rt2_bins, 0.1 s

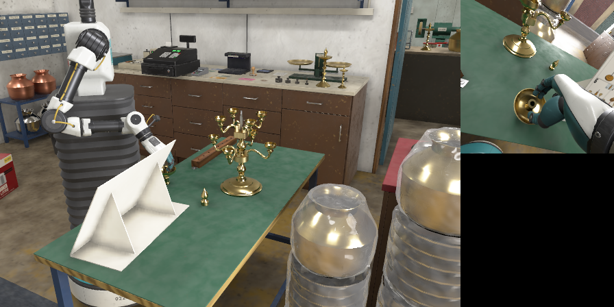R 258 -336 84, 13 12 -98, 66 -75 0, 38, tips 15 20 124, 23 73 125, 6 73 125, -10 40 66, -21 39 60. Base. Camera 199 -1879 740, 20 91 -37, 98 -22 -1

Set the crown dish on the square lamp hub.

0 128 129 125 128 128 128 153 128 128 128 128 128 128 128 128 128 128 128 128 128 128 128 128 128 128
